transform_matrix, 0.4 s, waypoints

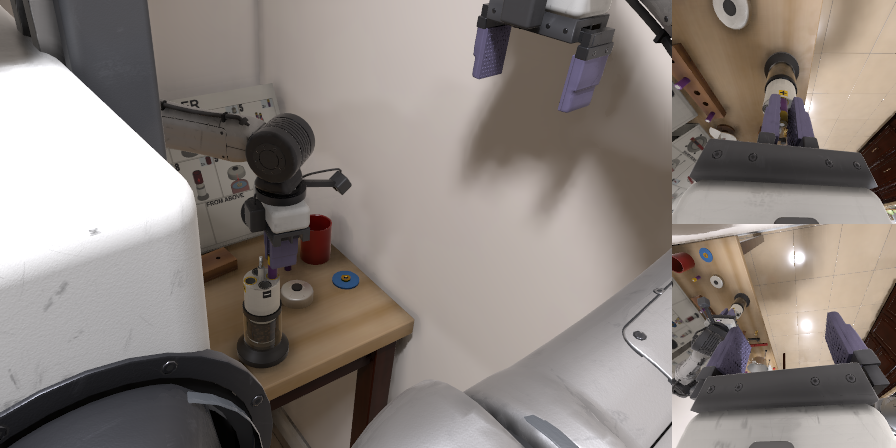R 527 39 508, 0 0 -100, 0 -100 0, 94. L 399 298 186, 0 1 -100, -24 -97 0, 13. Base. Camera 29 -279 692, 53 65 -55, 79 -61 5
right matrix: 1.000 0.000 0.000 0.527 0.000 -1.000 0.000 0.039 0.000 0.000 -1.000 0.508; gripper: 0.094
left matrix: 0.970 -0.244 -0.004 0.399 -0.244 -0.970 0.006 0.298 -0.005 -0.005 -1.000 0.186; gripper: 0.013
base: 0.000 0.000 0.000

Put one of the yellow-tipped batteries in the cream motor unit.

right matrix: 1.000 0.000 0.000 0.526 0.000 -1.000 0.000 0.039 0.000 0.000 -1.000 0.508
left matrix: 0.970 -0.244 -0.004 0.399 -0.244 -0.970 0.005 0.298 -0.005 -0.004 -1.000 0.167; gripper: 0.000
